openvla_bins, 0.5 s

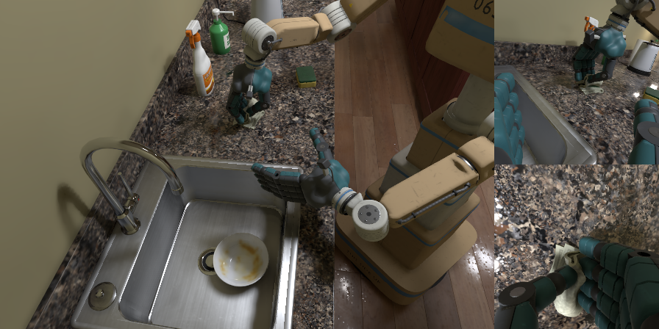R -1 -182 1084, -12 62 77, -99 -17 -2, 0, tips 0 -12 177, 43 14 183, 14 14 183, -14 14 183, -43 14 183. L 115 -19 865, -56 -53 64, 76 -63 15, 156, tips 0 97 180, 43 -93 183, 14 -93 183, -14 -93 183, -43 -93 183. Camera 1650, -8 -64 -77

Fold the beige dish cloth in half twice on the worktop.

134 132 130 126 138 123 0 128 128 128 128 128 128 128 128 128 128 128 128 128 128 128 128 128 128 128 128 128 255 128 128 128 128 128 128 128 128 128 128 128 128 128 128 128
